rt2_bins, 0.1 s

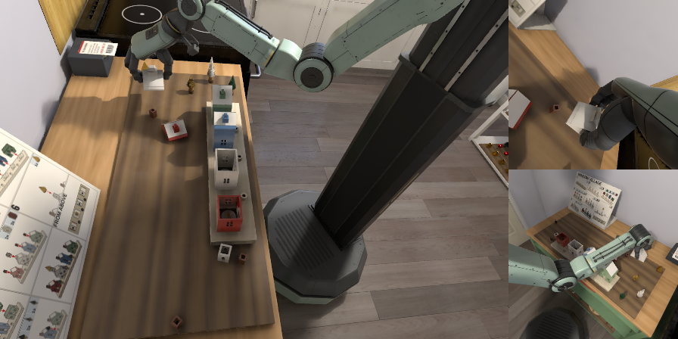R 573 -464 120, -5 -20 -98, 96 -29 1, 53, tips 20 18 149, 31 90 150, 8 90 150, -13 52 67. Base. Camera 765 324 695, -41 -47 -78, -86 49 15

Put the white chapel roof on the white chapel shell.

0 129 141 137 128 128 128 169 128 128 128 128 128 128 128 128 128 128 128 128 128 128 128
